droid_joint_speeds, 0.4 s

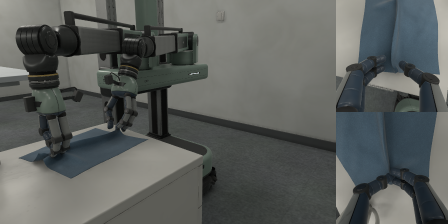R joints 57 89 252 1 -89 -62, 420 -734 632, 2 0 -100, 100 9 2, 0, tips 0 -6 142, 12 5 144, -12 6 145. L joints -63 87 260 6 -61 70, 390 -543 639, 13 -44 -89, -98 -17 -6, 27, tips 0 23 145, 12 -20 146, -12 -21 146. Torso joints 377. Camera 968 -923 857, -67 70 -26, 73 69 -2

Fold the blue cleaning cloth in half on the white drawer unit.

[0.00, 0.00, 0.000, 0.00, 0.00, 0.00, 1.00, 0.000, 0.000, 0.000, 0.000, 0.000, 0.000, 0.000, 0.000, 0.000, -0.06, -0.04, -0.001, -0.19, 0.05, 0.15, 0.78, 0.000, 0.000, 0.000, 0.000, -0.001, 0.003, 0.000, 0.000, 0.000, 0.000]
